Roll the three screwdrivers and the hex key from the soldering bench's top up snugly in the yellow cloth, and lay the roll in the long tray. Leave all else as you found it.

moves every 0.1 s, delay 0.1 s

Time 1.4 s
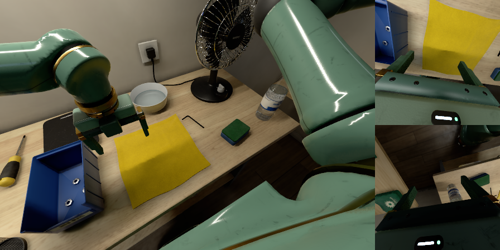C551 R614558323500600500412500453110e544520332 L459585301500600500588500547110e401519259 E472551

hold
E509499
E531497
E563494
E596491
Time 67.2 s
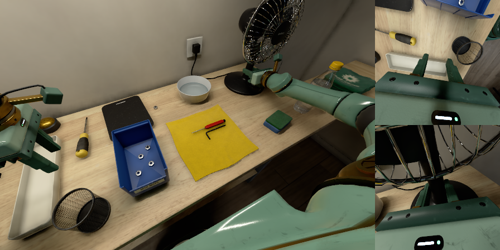C550 R577596419469521593595500532033e613564300 L424578288500600500542500409045e377546238 E475550

R502501498
hold
R502502498
R502503498
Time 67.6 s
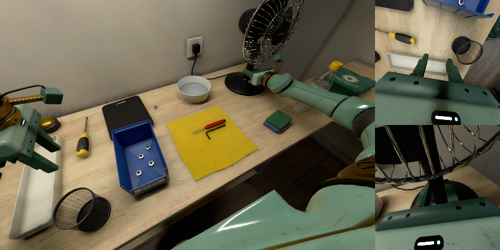C550 R577596419468520593595499533033e613565300 L424578288500600500542500409045e377547238 E475550

hold
hold
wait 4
R501497499501500500500
hold
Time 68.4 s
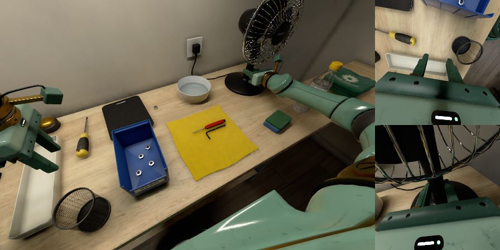C550 R577596419468520593595499533033e613566300 L424578288500600500542500409045e377547238 E475550

hold
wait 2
R500496498501500500500
hold
hold
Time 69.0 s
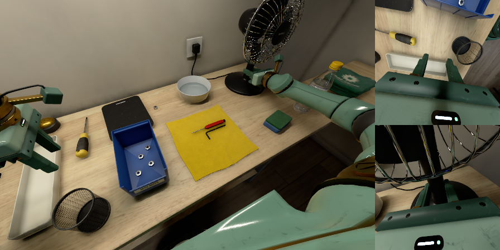C550 R577596418468520593594499533033e613566299 L424578287500600500542500409045e377546238 E475550

hold
R500498499500500500514
R500498499500500500509
R499503497500500500517
R499504499500500500500
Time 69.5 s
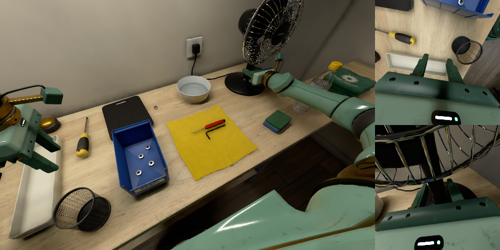C550 R578595419468519593595499533043e613566300 L424578288500600500542500409045e377547238 E475550

R499502499
hold
hold
hold
R502502497499501501500
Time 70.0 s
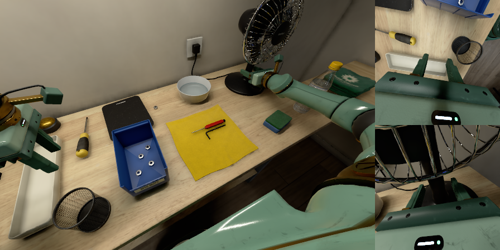C550 R577595419468520593594499533065e613566300 L424578288500600500542500409045e377547238 E475550

R505504492498503501500
R507501487498505501500
R507497484499506501500
R506495481499506500500
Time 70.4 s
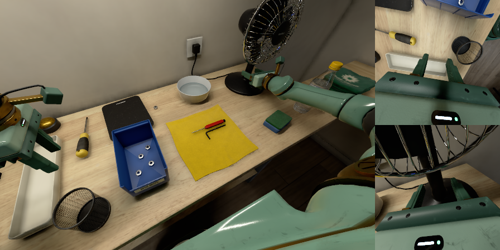C550 R579596415473521594596501527065e617558298 L424578288500600500542500409045e377547238 E475550

R504495479499506500500
R502495480500505500500
R500496482500504499500
R499498486500503499500
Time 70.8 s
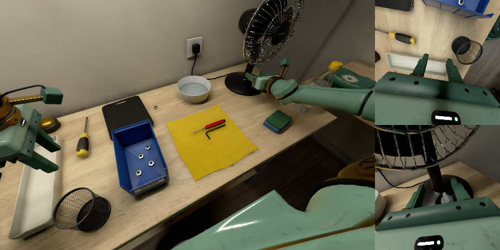C550 R581594406481522596598501519065e622550295 L424578288500600500542500409045e377547238 E475550

R499499491500502500500
hold
R500499499
hold
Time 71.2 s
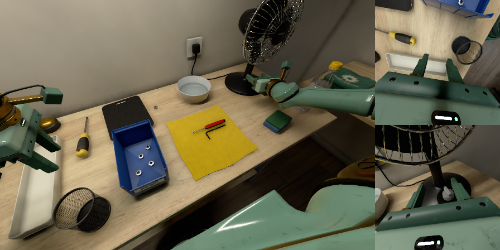C550 R581594403484522596599501517065e622549294 L424578288500600500542500409045e377547238 E475550

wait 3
R500499499
hold
hold
R500499500
hold
hold
R498498495499502500500 L497499498500497500500
R496497491498503500500 L494499496500493500500
R495496485497505500500 L492499493500489500500e494489488
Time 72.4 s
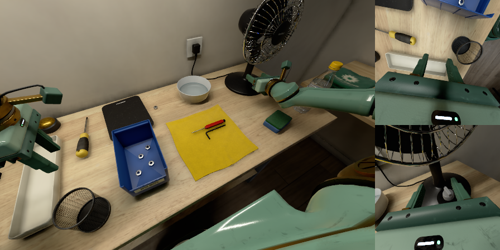C550 R580594401485523596599501515065e623547294 L423578287500600500545500411045e376546236 E475550

R494496481496507500500 L490498492500487500500
R493495478495508500500 L487497490500484500500
R492495478494508499500 L484497489500482500500
R492495478494508499500 L483497490500482500500
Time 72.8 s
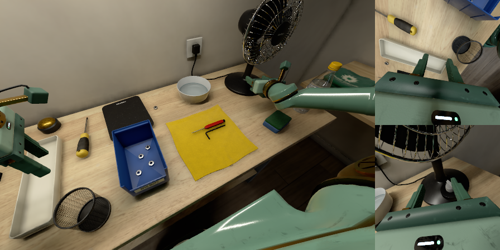C550 R577592393495529595600502504065e624544292 L418578284500600500564500423045e373542229 E475550

R492495478494509500500 L484498490500482500500
R493496478494509500500 L484498489500482500500
R492496480494509500500 L484497489500482500500
R491496482493508501500 L484497489500482500500
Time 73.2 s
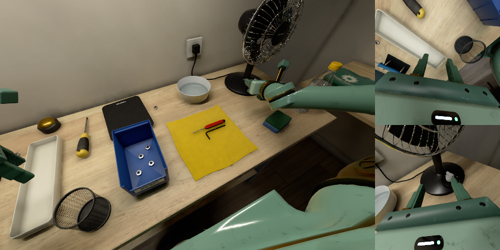C550 R574591383508538592600501491065e624544293 L411577279500600501582500443045e370539221 E475550

R491497484493507502500 L484498490500482500500
R492497486493507503500 L485499490500482500500
R492497487493507503500 L485499490500482500500
R492496488493507503500 L484499489500482500500
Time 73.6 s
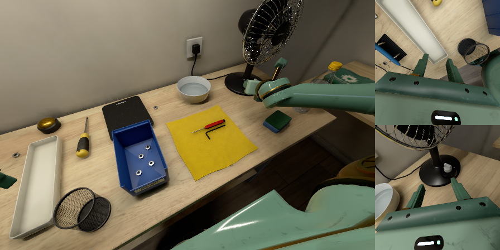C550 R570589376516548586598502480065e622546295 L404576275500600501595500468045e369538212 E475550

R492496487493507503500 L483499489500482500500
R493496488493507503500 L483499489500482500500
R493497488492507503500 L484499489499482500500
R493497489493507503500 L485499489499482500500
